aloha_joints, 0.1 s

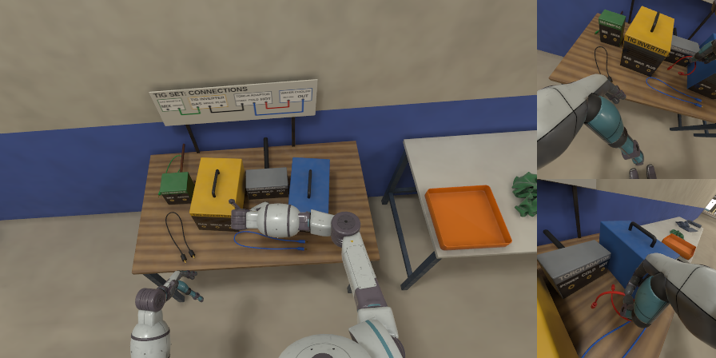R joints 86 18 -88 82 47 -111 148, 780 -59 206, 25 2 -97, 9 -100 0, 0, tips 24 48 133, 28 66 136, 9 56 78. L joints 21 51 2 116 76 -90 50, 538 327 267, -28 -61 -75, -91 -8 40, 119, tips 21 14 152, 30 -130 154, 6 -130 154. Torso joints 560. Base. Camera 24 81 1807, 50 -13 -86, -36 -93 -6
[0.367, 0.899, 0.039, 2.030, 1.332, -1.571, 0.865, 1.00, 0.021, 0.014, 0.152, 0.030, -0.130, 0.154, 0.006, -0.130, 0.154, 1.508, 0.322, -1.541, 1.427, 0.828, -1.931, 2.589, 0.00, 0.024, 0.048, 0.133, 0.028, 0.066, 0.136, 0.009, 0.056, 0.078, 0.560, 0.000, 0.000, 0.000]

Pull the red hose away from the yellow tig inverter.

[0.367, 0.898, 0.039, 2.029, 1.332, -1.571, 0.864, 1.00, 0.021, 0.013, 0.152, 0.030, -0.130, 0.154, 0.006, -0.130, 0.154, 1.467, 0.291, -1.554, 1.425, 0.822, -1.931, 2.631, 0.00, 0.027, 0.067, 0.122, 0.032, 0.046, 0.122, 0.009, 0.056, 0.079, 0.560, 0.000, 0.000, 0.000]
